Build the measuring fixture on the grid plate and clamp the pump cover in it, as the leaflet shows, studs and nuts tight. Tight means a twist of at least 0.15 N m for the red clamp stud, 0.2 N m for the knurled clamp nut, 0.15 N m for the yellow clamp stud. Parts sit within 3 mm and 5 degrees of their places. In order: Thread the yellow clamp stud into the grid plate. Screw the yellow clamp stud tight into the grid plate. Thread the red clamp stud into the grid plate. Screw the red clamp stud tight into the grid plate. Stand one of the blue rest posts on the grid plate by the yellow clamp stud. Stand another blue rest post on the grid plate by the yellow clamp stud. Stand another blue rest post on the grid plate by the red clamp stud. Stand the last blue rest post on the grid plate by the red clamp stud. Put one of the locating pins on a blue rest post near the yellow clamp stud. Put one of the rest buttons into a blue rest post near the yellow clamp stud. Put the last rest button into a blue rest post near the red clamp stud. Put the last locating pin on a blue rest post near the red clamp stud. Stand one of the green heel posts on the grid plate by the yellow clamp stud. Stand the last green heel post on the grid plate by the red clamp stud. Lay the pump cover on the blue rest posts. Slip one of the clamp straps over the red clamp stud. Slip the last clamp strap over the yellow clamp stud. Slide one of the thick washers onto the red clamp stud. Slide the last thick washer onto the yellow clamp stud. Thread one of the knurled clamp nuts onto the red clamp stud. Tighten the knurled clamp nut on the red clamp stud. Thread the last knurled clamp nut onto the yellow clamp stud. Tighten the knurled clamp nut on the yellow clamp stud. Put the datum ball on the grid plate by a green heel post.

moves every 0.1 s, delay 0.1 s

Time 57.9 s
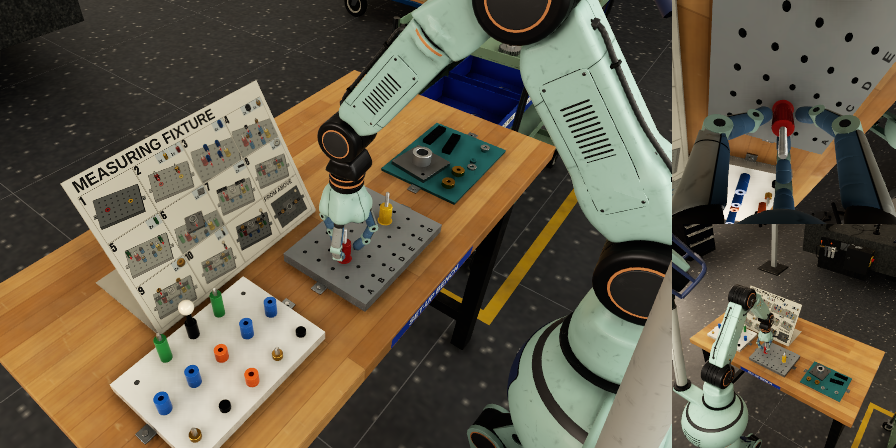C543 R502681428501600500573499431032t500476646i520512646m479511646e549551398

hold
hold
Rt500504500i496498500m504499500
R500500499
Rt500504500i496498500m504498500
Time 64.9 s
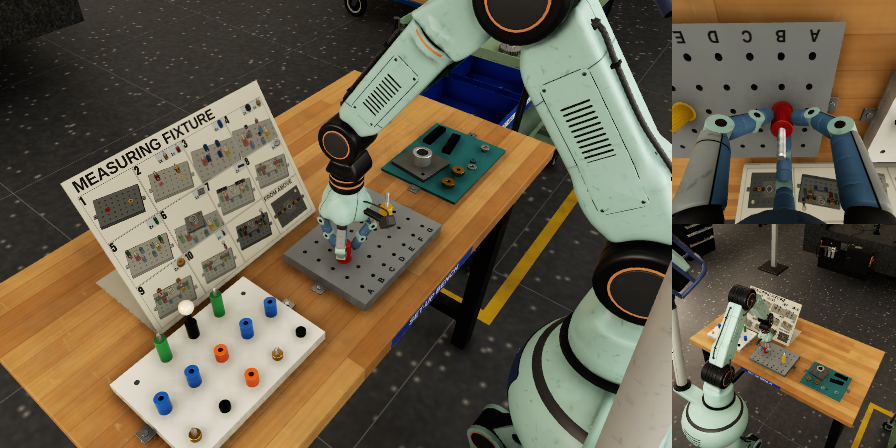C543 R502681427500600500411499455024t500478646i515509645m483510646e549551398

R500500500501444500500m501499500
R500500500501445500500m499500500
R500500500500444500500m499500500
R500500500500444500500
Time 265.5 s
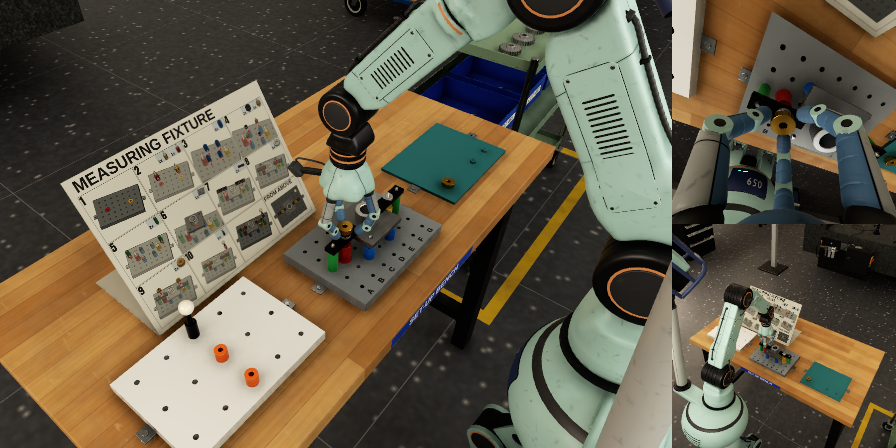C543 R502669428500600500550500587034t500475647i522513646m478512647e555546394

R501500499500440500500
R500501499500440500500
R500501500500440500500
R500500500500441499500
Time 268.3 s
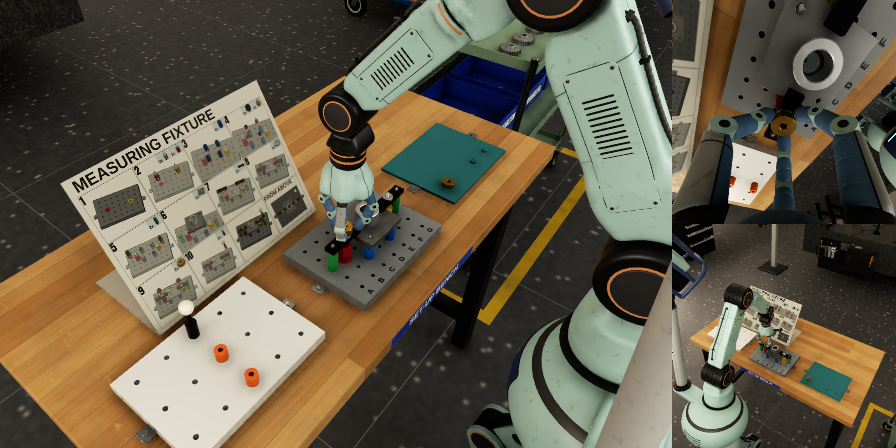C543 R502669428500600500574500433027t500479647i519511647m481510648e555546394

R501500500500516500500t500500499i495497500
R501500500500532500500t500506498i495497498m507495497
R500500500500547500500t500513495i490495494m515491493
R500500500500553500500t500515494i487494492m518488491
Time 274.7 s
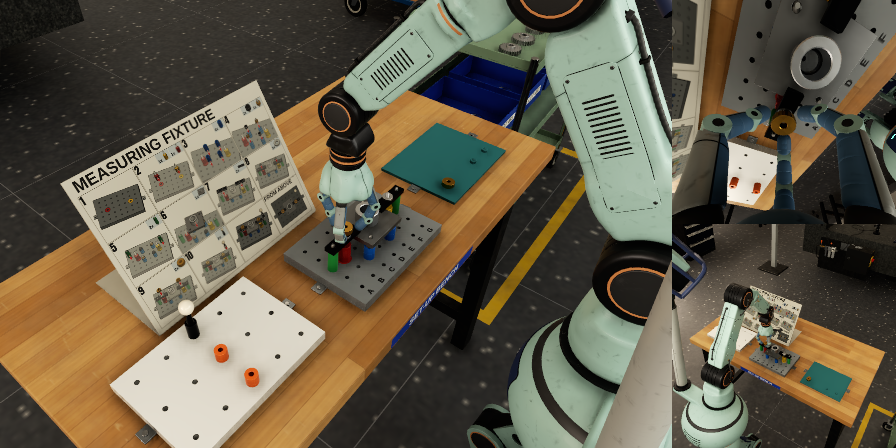C543 R502669428500600500573500432036t500474647i523513646m477513646e555546394

R500500500500500500500
Rt500506499i496498500m504498500
hold
Rt500506500i496498500m504498500
Rt500502500i496498500m504498500
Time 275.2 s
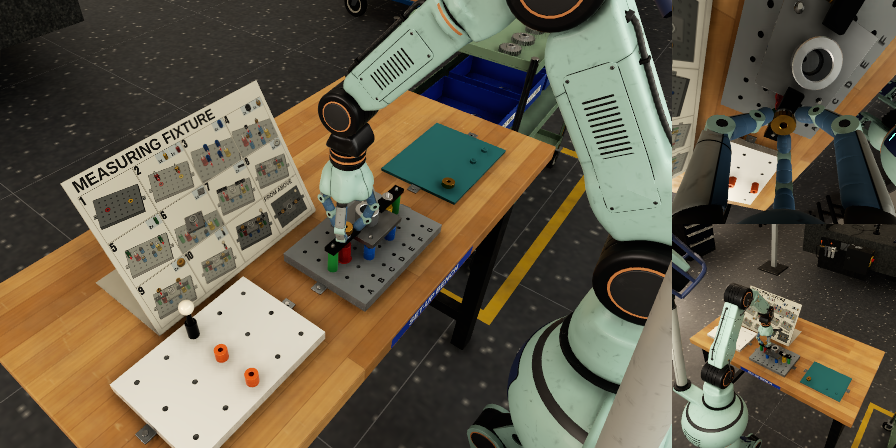C543 R502669428500600500574500432029t500478646i520512646m480512646e555546394

R501500500500502500500t500499500i496498500m504498500
R501501500500508500500i496497500m504497500
R500501500500517500500t500507497i494497497m506496497
R500500500500534500500t500514495i488494493m512492493
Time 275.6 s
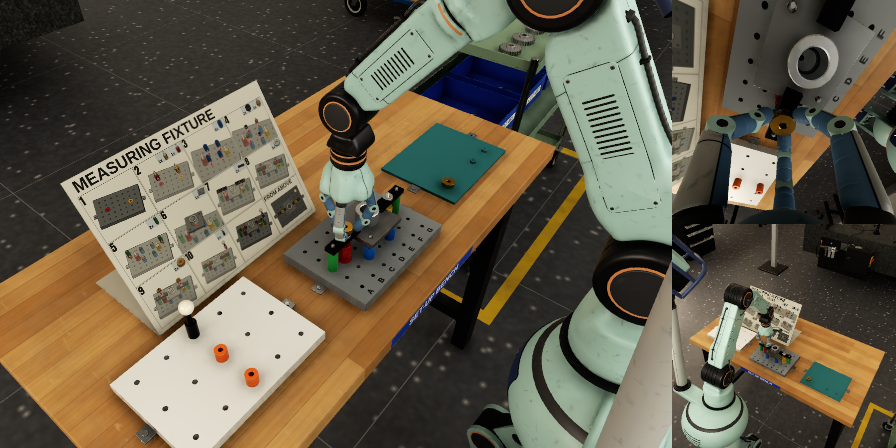C543 R502669428500600500564500423025t500478647i517509647m483511647e555546394

R499500500500551500500t500518492i482491489m518489489
R500500500500558500500
R500500500500559500500t500515493m517488490
R500500500500559500500
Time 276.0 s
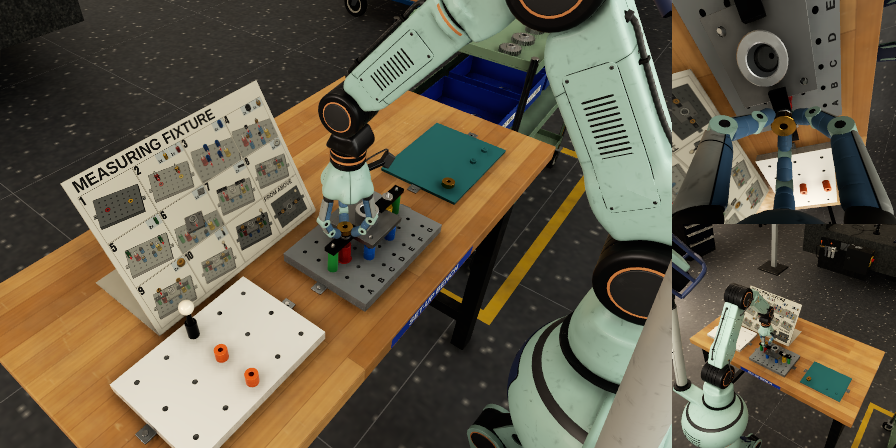C543 R502669428500600500489500401023t500480646i516510646m483511646e555546394

R500500500500560500500
R500499500500560500500
R500499500500559500500
R500500501500560500500
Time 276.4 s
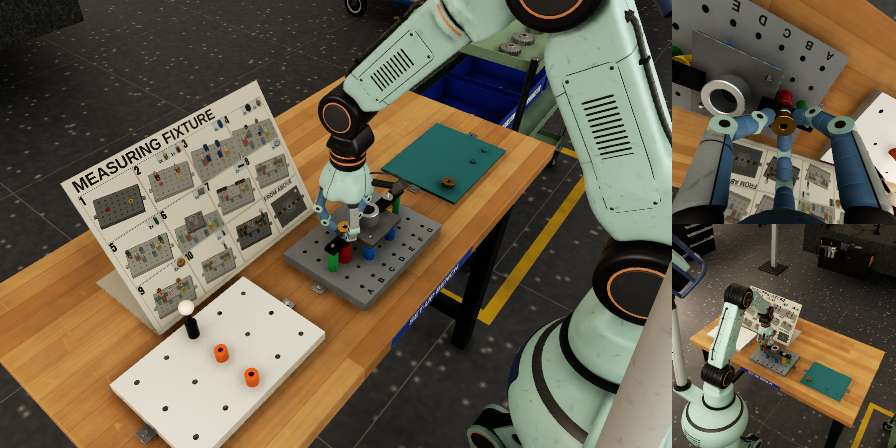C543 R502669428500600500422500438023t500480646i516510646m483510646e555546394

R500500501500560500500
R501500500500561500500
R501500500500561500500
R501500501500559500500
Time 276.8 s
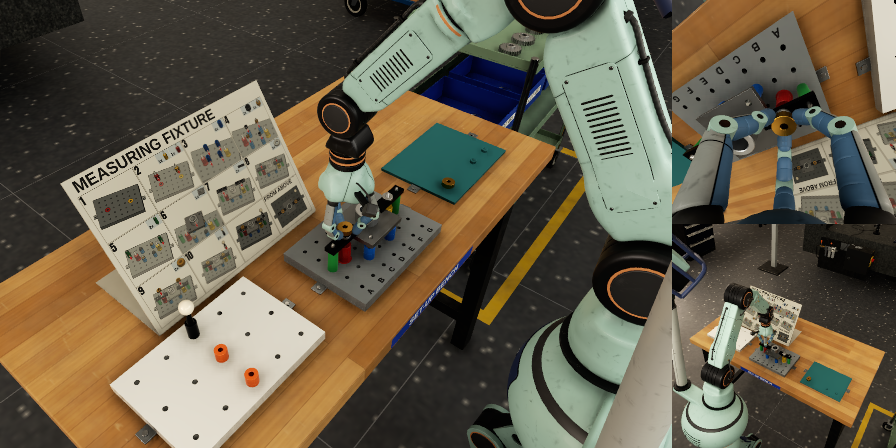C543 R502669428500600500403500523022t500481646i516510646m483511646e555546394

R501500501500559500500
R501500500500559501500
R501500500500560501500m516487489
R501500500500560500500
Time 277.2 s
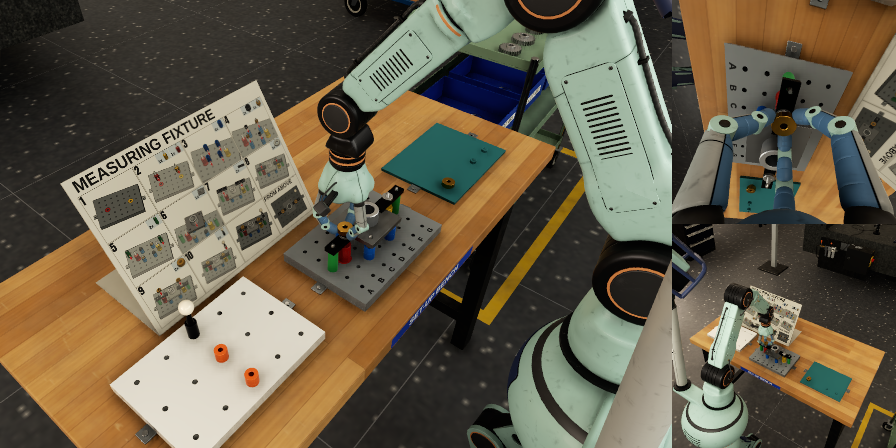C543 R502669428500600500467500594023t500481646i517510646m484510646e555546394

R501500500500559500500
R501499500500560500500
R501499500500560500500
R501500500500559500500
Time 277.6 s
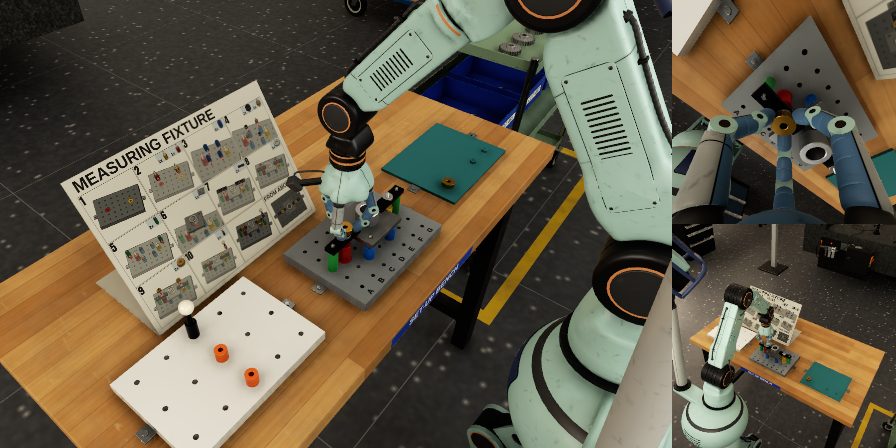C543 R502669428500600500543500590022t500481646i517510646m484510646e555546394

R501499500500560500500
R501499499500559500500
R501500499500560500500
R501499500500559500500
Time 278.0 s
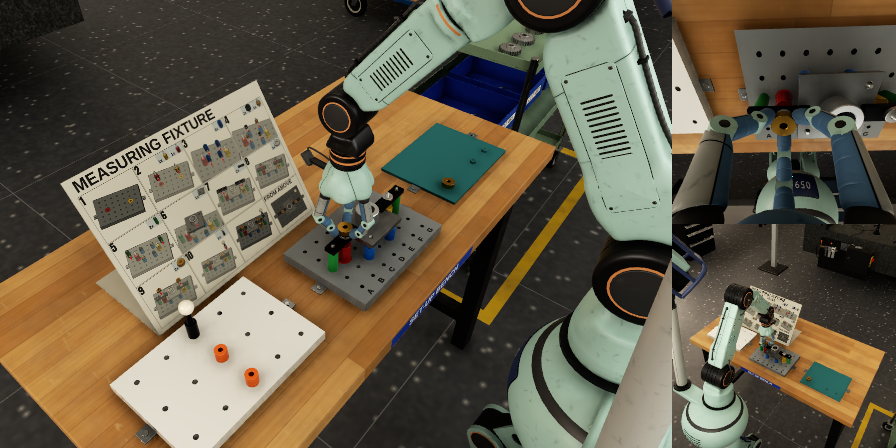C543 R502669428500600500599500513022t500480646i516509646m483510646e555546394

R500499500500556500500
R500499499500535500500
hold
R500499500500502499500
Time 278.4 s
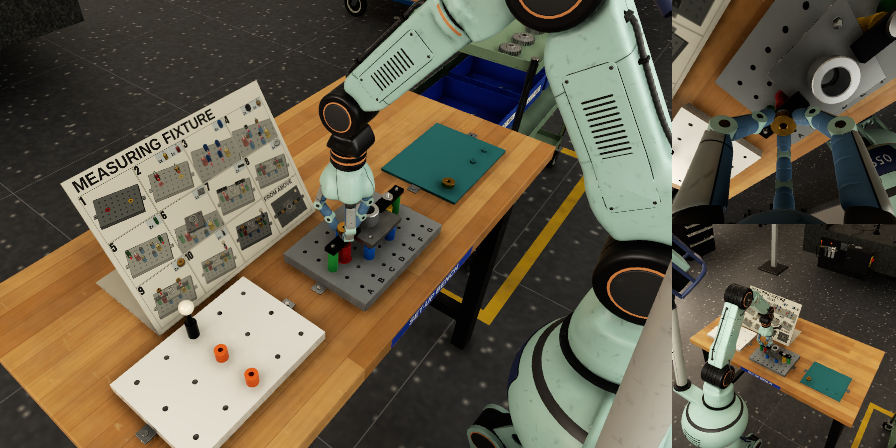C543 R502669428500600500592500460022t500480646i516510646m483510646e555546394

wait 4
Ri484490491m516488490
hold
hold
R500498499500493500500t500508497i492495496m509494496
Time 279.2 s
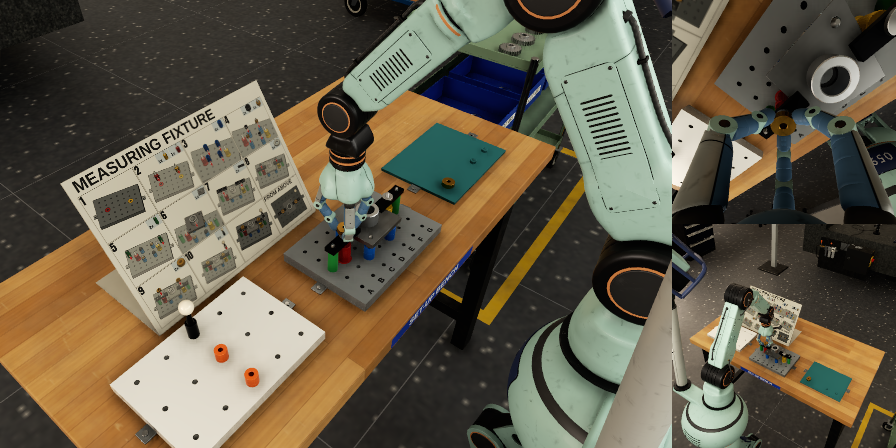C543 R502669428500600500592500460022t500480646i516509646m483510646e554546394

R500499499500482500500t500501500i499500500m501500500
R500499500500464500500t500498500i502501500m498501500
R501499500500449500500t500496500i504502500m497502500
R501499500500443500500
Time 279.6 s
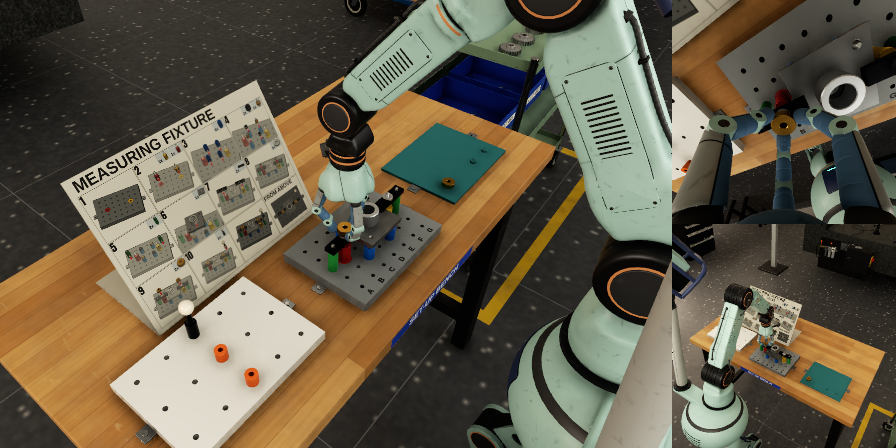C543 R502669428500600500600500498026t500478647i518511646m481510646e555546394

R500500500500441500500
R499500500500439500500m499501500
R500500500500441500500t500499500i501501500m499501500
R500500500499441500500i502501500m498501500
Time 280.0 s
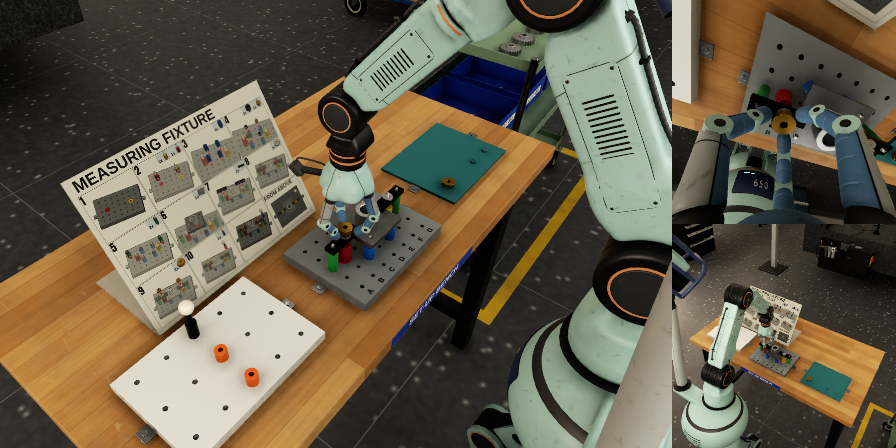C543 R502669428500600501556499583032t500476647i521512646m479512646e555546394

R500500500499440500500t500499500
R500500500500441500500
R500500500500441500500
R500500500500441500500
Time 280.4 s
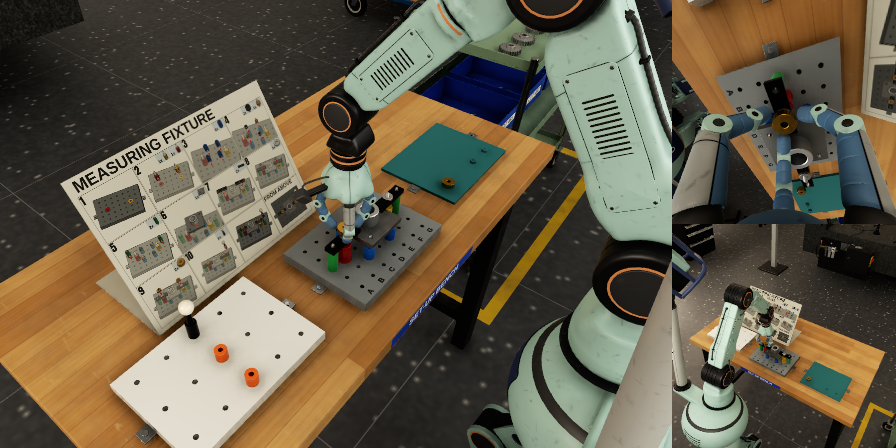C543 R502669428500600500470500595035t500475647i522513646m478513646e555546394

R500500500500441500500
R500500500500440500500
R500500500500439500500
R500500500500440500500
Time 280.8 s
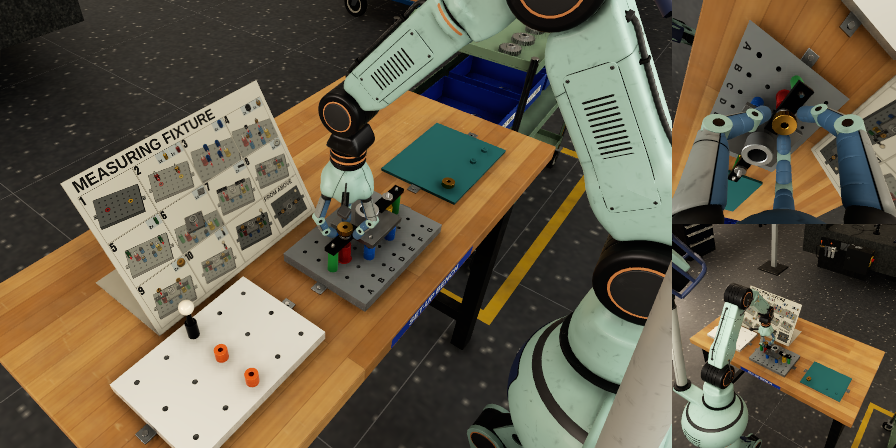C543 R502669428500600500411500546035t500475647i522513646m478513646e555546394

R500500500500441500500
R500500500500440500500
R500499500500441500500
R500500500501440500500
